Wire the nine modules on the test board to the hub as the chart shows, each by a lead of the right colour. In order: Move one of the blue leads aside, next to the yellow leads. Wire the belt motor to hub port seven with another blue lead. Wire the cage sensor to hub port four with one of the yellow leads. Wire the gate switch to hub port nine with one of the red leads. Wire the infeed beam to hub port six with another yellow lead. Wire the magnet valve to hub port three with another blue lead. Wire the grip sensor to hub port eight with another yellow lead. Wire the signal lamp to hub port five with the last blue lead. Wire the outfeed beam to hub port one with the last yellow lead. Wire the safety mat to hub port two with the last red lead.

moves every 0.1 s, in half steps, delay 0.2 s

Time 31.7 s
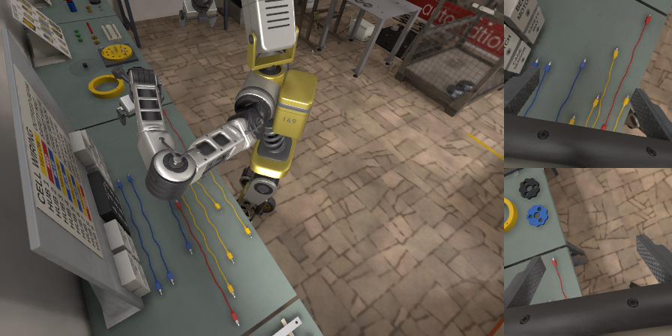C554 R453623514477582552591500540110e516577537 L417648408465586537572500569110e465608321

B501500526
B502500536
R498500498500498500500 L500500498 B503500546
L502500498500498500500 B503500555
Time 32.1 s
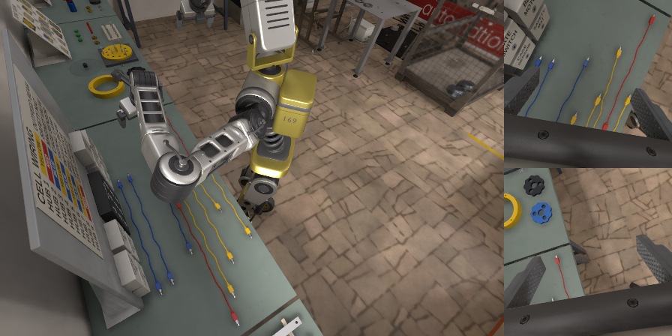C554 R450623510474582551590500544110e512577537 L419648403463586536569500572110e469608319

L500500498 B503500563
L500500498 B503500569
B503500573
R500500498 B504500576
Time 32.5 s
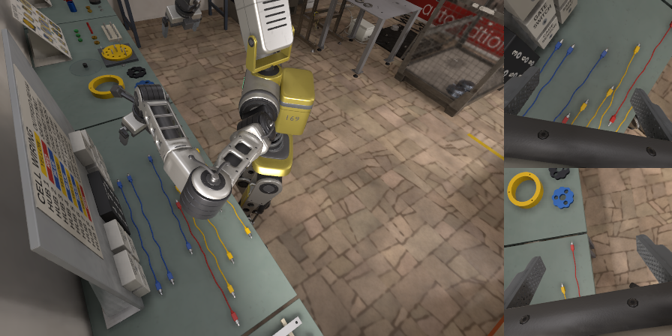C554 R437623496466582546581500559110e494577532 L423648386457586529556500583110e487608310

B504501578
R498500500 B503501579
B503500577
B503500574
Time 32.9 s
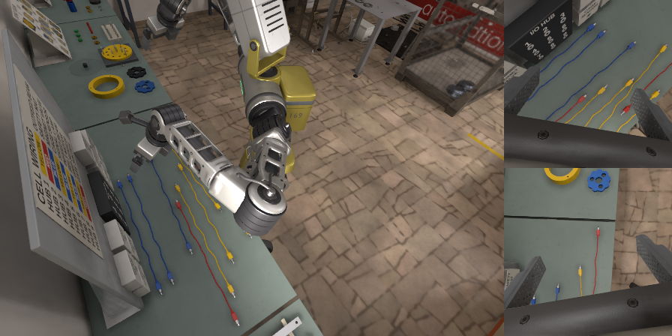C554 R423623473457582537565500576110e470577521 L435648362452586518536500593110e515608303

B503500569
B503500563
B503500555
B502500547
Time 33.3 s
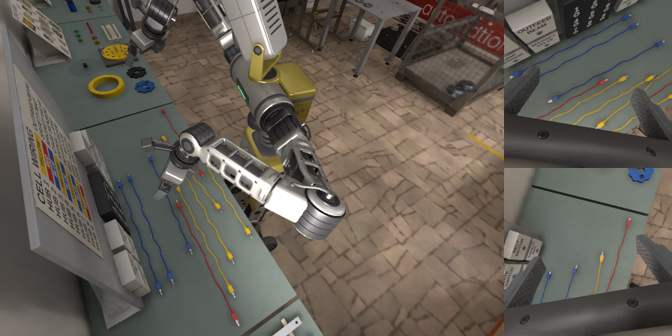C554 R415623448449582527547500588110e450577505 L452648342449586507514500599110e542608303

R500500502 B501500537
B501500527
L498500502 B501500516
R500500502
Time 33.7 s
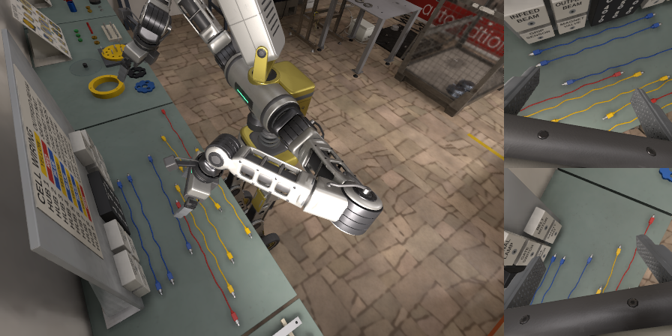C554 R413623431446582519533500594110e439577493 L465648332449586500499500600110e560608306

L498500502
hold
hold
R500500500
